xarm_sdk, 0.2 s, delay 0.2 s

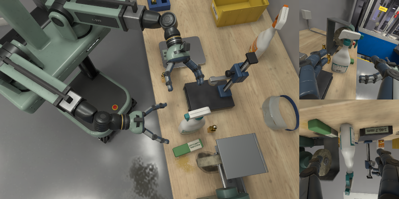R 682 8 1022, 73 59 -34, -63 78 0, 126, tips 0 -75 145, 12 74 146, -12 73 146. L 676 150 1137, 74 -63 -25, -58 -78 23, 107, tips 0 63 145, 12 -61 147, -12 -61 147. Camera 762 -163 1814, -22 26 -94, 81 58 -3
right.set_servo_cartesian([681.8, 8.4, 1021.7, 179.8, 70.1, -141.4])
right.set_gripper_position(850)
right.move_thumb(0.0, -74.8, 145.5)
right.move_index(11.5, 73.9, 146.2)
right.move_middle(-11.5, 73.5, 146.3)
left.set_servo_cartesian([676.4, 149.8, 1137.0, 137.0, -70.0, 4.4])
left.set_gripper_position(721)
left.move_thumb(0.0, 62.8, 145.1)
left.move_index(11.5, -61.0, 146.6)
left.move_middle(-11.5, -61.4, 146.6)

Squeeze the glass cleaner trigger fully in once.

finish()
